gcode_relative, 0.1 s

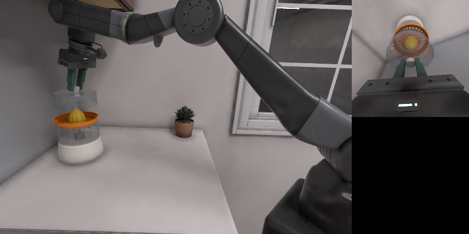R 763 363 262, 27 16 -95, -50 87 0, 27. Camera 58 527 370, 71 -64 -31, -66 -75 3

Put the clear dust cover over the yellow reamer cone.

G91 G1 X0.8 Y1.3 Z-8.3 A0.0 B0.0 C0.0 S0.0
